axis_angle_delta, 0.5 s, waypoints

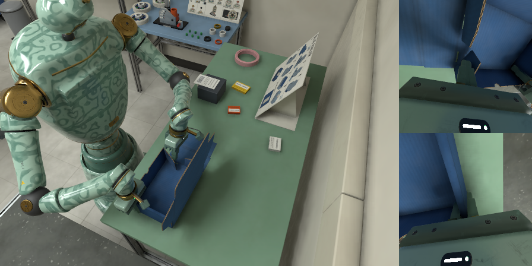R 466 -244 806, 9 1 -100, 8 -100 0, 9. L 473 -7 841, -2 -28 -96, 8 -96 28, 0. Base. Camera 859 -461 1726, -32 54 -78, 87 50 -1

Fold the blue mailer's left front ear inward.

right position: -0.1 0.1 -0.2; rotation: -0.04 -0.18 0.98 0.5; gripper: 0.0
left position: -1.1 -2.7 -0.1; rotation: 0.03 0.95 -0.30 9.6; gripper: 0.0
base: 0.0 0.0 0.0
